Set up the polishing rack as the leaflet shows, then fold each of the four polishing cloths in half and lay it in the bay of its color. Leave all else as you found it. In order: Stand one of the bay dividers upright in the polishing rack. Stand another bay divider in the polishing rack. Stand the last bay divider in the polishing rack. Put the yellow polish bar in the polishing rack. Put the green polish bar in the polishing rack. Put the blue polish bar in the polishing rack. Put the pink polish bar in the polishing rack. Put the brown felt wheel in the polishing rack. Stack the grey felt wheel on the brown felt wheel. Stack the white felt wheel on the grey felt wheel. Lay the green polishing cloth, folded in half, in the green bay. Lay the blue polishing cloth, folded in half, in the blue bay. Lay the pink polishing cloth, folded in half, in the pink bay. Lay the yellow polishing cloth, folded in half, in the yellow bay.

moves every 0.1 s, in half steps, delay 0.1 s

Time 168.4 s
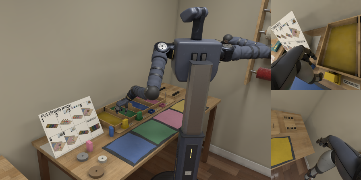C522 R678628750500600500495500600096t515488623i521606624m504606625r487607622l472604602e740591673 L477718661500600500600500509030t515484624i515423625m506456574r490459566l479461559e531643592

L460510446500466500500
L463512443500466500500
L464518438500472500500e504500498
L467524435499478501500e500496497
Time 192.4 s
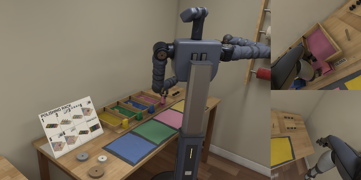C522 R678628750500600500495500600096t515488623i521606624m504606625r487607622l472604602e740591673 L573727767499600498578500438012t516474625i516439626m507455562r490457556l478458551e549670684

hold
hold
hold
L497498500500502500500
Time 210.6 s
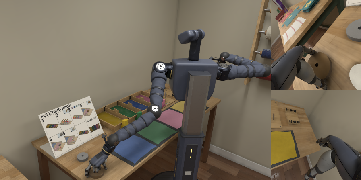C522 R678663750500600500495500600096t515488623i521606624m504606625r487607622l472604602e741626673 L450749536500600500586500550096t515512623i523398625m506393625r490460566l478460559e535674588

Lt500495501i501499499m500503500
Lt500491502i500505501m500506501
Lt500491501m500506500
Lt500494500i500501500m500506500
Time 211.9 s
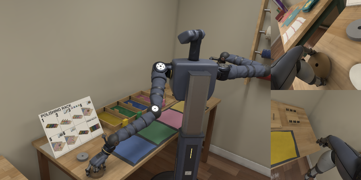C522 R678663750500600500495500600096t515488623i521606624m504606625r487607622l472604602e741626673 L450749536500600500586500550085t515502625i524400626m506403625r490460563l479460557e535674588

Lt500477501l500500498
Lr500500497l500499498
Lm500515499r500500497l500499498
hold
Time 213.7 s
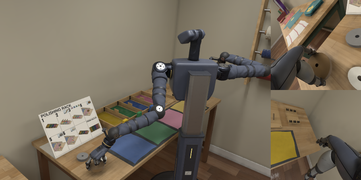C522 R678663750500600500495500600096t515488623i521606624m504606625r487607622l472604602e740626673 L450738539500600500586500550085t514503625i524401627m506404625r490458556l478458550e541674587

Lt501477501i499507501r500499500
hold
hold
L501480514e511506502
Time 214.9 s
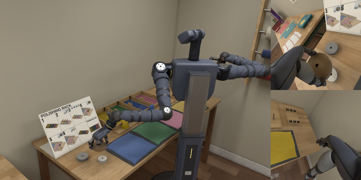C522 R678663750500600500495500600096t515488623i521606624m504606625r487607622l472604602e741626673 L452722570500600499593500536085t515503625i523402627m506404625r490457556l478458550e555677590

L513496606501520501500
L516498608503520500500
L516496608501518499500e512522519
L514494604501518499500e505522521
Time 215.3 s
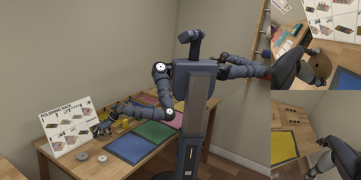C522 R678663750500600500495500600096t515488623i521606624m504606625r487607622l472604602e741626673 L454721591499600500597501524085t515503625i523402627m506404625r490457556l478458550e558680592

L511494601501520499500
L513496606500520500500e495504503
L516498608501518501500e489486482
L519498608503518500500e478470470
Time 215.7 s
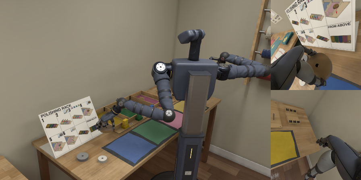C522 R678663750500600500495500600096t515488623i521606624m504606625r487607622l472604602e740626673 L458720618499600499600501508085t515503625i523402627m506404625r490457556l478458550e558682594

L523500606501518499500e466464467
L524498605500518500500e453464469
L526498603500518500500e449482482
L528496600501520499500e458508505
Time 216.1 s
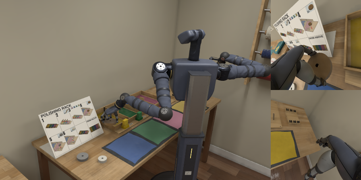C522 R678663750500600500495500600096t515488623i521606624m504606625r487607622l472604602e740626673 L462720639499600500600501496085t515503625i523402627m506405625r490457556l478458550e551677589

L531494597501520499500e464528522
L531494600501518499500e456532528
L531494603501518499500e442528529
L531498603500518500500e443532537
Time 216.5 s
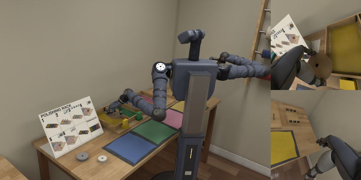C522 R678663750500600500495500600096t515488623i521606624m504606625r487607622l472604602e740626673 L469719661500600500598500481085t515503625i523402627m506405625r490457556l478458550e542681592

L533504602500518500500t500476501i500506501m500513500e446536546
L537502600501520499500e439530547
L536496591501518499500e445528550
L523496555500510500500e469518534
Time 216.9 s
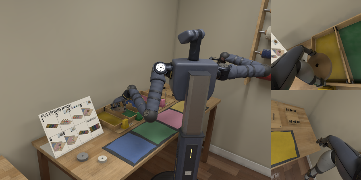C522 R678663750500600500495500600096t515488623i521606624m504606625r487607622l472604602e741626673 L477719686500600500594500466085t515503625i524402627m506405626r490457556l478458550e526690605

L508498518e491506510
hold
hold
hold
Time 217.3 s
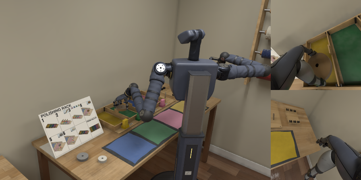C522 R678663750500600500495500600096t515488623i521606624m504606625r487607622l472604602e740626673 L479718691500600500593500463085t515503625i524402627m506405626r490457556l478458550e524690606

hold
L522500541500508500500
L546498581500516500500
L555500595500518500500
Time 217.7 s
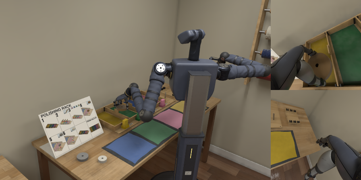C522 R678663750500600500495500600096t515488623i521606624m504606625r487607622l472604602e741626673 L481718694500600500592500461085t515503625i524402627m506405626r490457556l478458550e523692609

L556502593500518500500
L557502589500520500500e477528576
L559504585501520499500e482524575
L560502583501518499500e492522578
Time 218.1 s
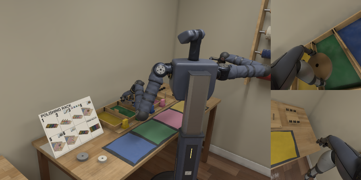C522 R678663750500600500495500600096t515488623i521606624m504606625r487607622l472604602e741626673 L495719717500600500585500447085t515503625i524402627m506405626r490457556l478458550e517701631

L560498583500518500500e498520584
L566496586500518500500e503518586
L570498587501518499500
L570498581501520499500
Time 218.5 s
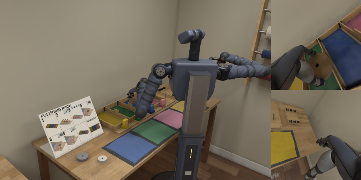C522 R678663750500600500495500600096t515488623i521606624m504606625r487607622l472604602e741626673 L507719734499600500578500437085t515503625i524402627m506405626r490457556l478458550e516704645

L572498575501520499500
L576498574501518499500
L578498575500518500500
L578496575500518500500
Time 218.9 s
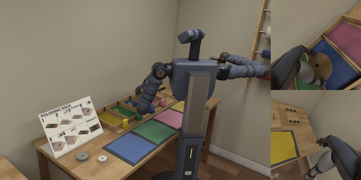C522 R678663750500600500495500600096t515488623i521606624m504606625r487607622l472604602e741626673 L523719752500600500568500426085t515503625i524402627m506405626r490457556l478458550e522706663

L576496574501518499500
L574496574503518500500e525488568
L575498575503520500500e507478573
L577500576501520499500e499470577
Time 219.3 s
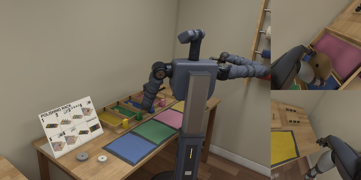C522 R678663750500600500495500600096t515488623i521606624m504606625r487607622l472604602e741626673 L543718771499600500555501417085t515503625i524402627m506405626r490457556l478458550e529703684

L577502576501518499500e503466578
L581500575501518499500e506460580
L585496573501518499500e507452582
L585496568501512499500e532456572
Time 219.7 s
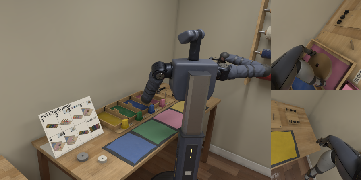C522 R678663750500600500495500600096t515488623i521606624m504606625r487607622l472604602e741626673 L558718786499600501544501410085t515503625i524402627m506405626r490457556l478458550e530697697

L586500563500508497500e560464559
L584508562e572464551
L577514561e572462546
L561522546e557470532
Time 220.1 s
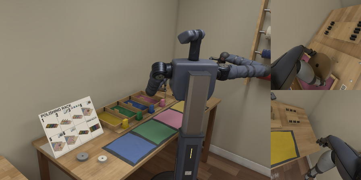C522 R678663750500600500495500600096t515488623i521606624m504606625r487607622l472604602e741626673 L579719802500600500538500407085t515503625i524402627m506405626r490457556l478458550e545685715

L541526526e534480519
L518518510e512490508
hold
L499500499
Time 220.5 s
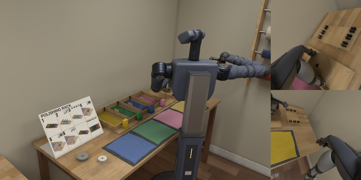C522 R678663750500600500495500600096t515488623i521606624m504606625r487607622l472604602e741626673 L586723808500600500538500407085t515503625i524402627m506405626r490457556l478458550e550682718

hold
hold
L493502502
L487506502
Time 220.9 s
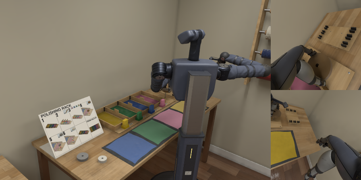C522 R678663750500600500495500600096t515488623i521606624m504606625r487607622l472604602e741626673 L586723808500600501538500407085t515503625i524402627m506405626r490457556l478458550e549682717

L486512501
L489514501
L494510500t502476501i499505501
hold
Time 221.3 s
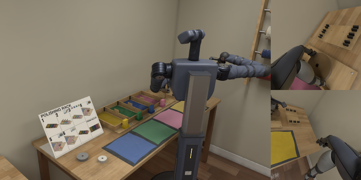C522 R678663750500600500495500600096t515488623i521606624m504606625r487607622l472604602e740626673 L584726808501600501538500407085t515503625i524402627m506405626r490457556l478458550e548683717

hold
hold
hold
L503500500
L504502501
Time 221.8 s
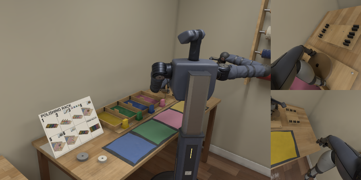C522 R678663750500600500495500600096t515488623i521606624m504606625r487607622l472604602e741626673 L583726808501600501538500407085t516503625i523402627m506405626r490457556l478458550e548683717

L503504500
L500508500t500476501
L500510500
L500510500
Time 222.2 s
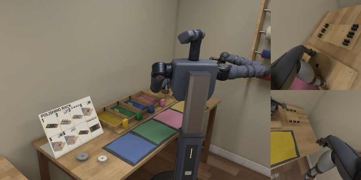C522 R678663750500600500495500600096t515488623i521606624m504606625r487607622l472604602e740626673 L584728808500600501538500407085t516503625i523402627m506405626r490457556l478458550e549683717

L500510500
L500510500e492496503
L500508500e489494506
L497506500e492496503
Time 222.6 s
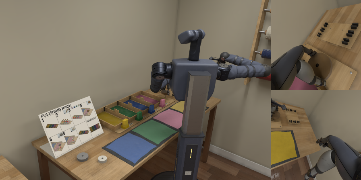C522 R678663750500600500495500600096t515488623i521606624m504606625r487607622l472604602e740626673 L584730808500600501538500407085t516503625i523402627m506405626r490457556l478458550e548683717

L499508499e494498500
L499510499
L499512499t499476501
L501512499
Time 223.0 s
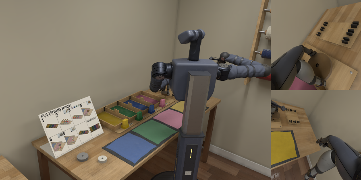C522 R678663750500600500495500600096t515488623i521606624m504606625r487607622l472604602e741626673 L584733808501600500538500407085t515503625i523402627m506405626r490457556l478458550e548683717

L501510499
L500510500
L500510500
L501510499
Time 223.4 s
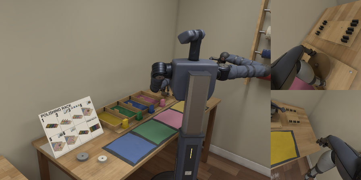C522 R678663750500600500495500600096t515488623i521606624m504606625r487607622l472604602e741626673 L584735808501600501538500407085t514503625i523402627m506405626r490457556l478458550e548683717

L501510499
L500510500
L499510501
L499510501
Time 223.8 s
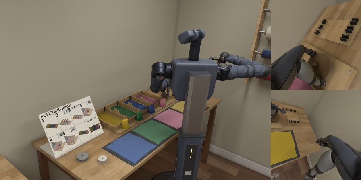C522 R678663750500600500495500600096t515488623i521606624m504606625r487607622l472604602e740626673 L584737808500600500538500407085t514503625i523402627m506405626r490457556l478458550e549683717

L500510500
L500510500e496496504
L500512500e495492506
L499510501e496494504
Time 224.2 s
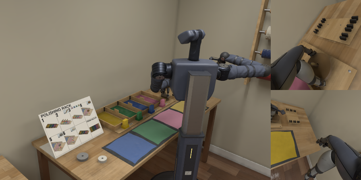C522 R678663750500600500495500600096t515488623i521606624m504606625r487607622l472604602e740626673 L584740808500600500538500407085t514503625i523402627m506405626r490457556l478458550e549682717

L500508500e500496503
L500508500e501498501
L500508500
L500508500
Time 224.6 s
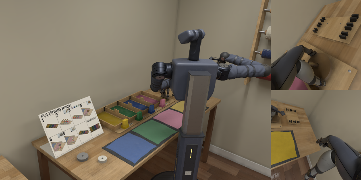C522 R678663750500600500495500600096t515488623i521606624m504606625r487607622l472604602e741626673 L584742809500600500538500407085t514503625i523402627m506405626r490457556l478458550e549682718

L500510500
L500512500t502476501e500496503
L501512499e497494506
L500510500e497496506
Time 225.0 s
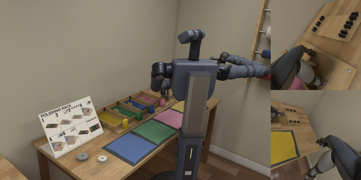C522 R678663750500600500495500600096t515488623i521606624m504606625r487607622l472604602e741626673 L584745808500600501538500407085t514503625i523402627m506405626r490457556l478458550e549681718

L500510500e500498503
L499508499
L500504500
hold
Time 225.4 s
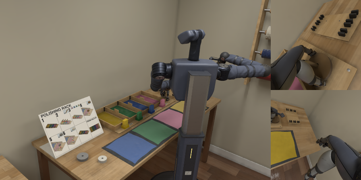C522 R678663750500600500495500600096t515488623i521606624m504606625r487607622l472604602e741626673 L584746808501600501538500407085t515503625i523402627m506405626r490457556l478458550e549681719

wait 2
Lt500488501i500502500m500507500
Lt501500500i500499500m500500501
Lt500501500i500498500m500498500
Lt500502501m500497500
Lt500503500m500496499
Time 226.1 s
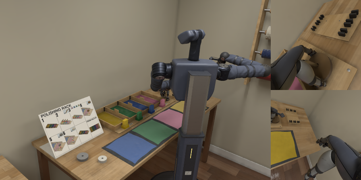C522 R678663750500600500495500600096t515488623i521606624m504606625r487607622l472604602e741626673 L584746808501600501538500407088t516505624i523401626m506403626r490457556l478458550e549681719

Lt500506499i500497499m500492500r500501502l500501501
Lt500506498i501494498r500500504l501502505
Lt500504499i501492498m500495500r500501505l500502504
Lr500503505l501502506
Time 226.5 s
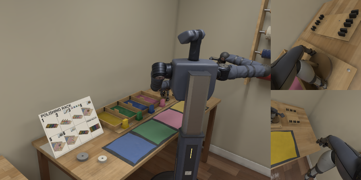C522 R678663750500600500495500600096t515488623i521606624m504606625r487607622l472604602e741626673 L584746808501600501538500407096t515511623i523399626m506395626r490457559l478459553e549681719

Li500496499r500503504l500500503
Lr500502503l500500503
Lr500500502l500500502
Lr500500502
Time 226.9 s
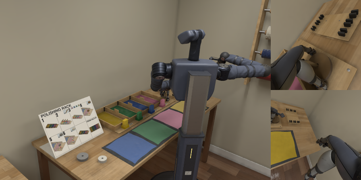C522 R678663750500600500495500600096t515488623i521606624m504606625r487607622l472604602e741626673 L584747808501600501538500407096t515512623i524394624m506394626r490460563l478460557e549681719

hold
Ll500500501
hold
Lr500499501
L500488500
L500466500
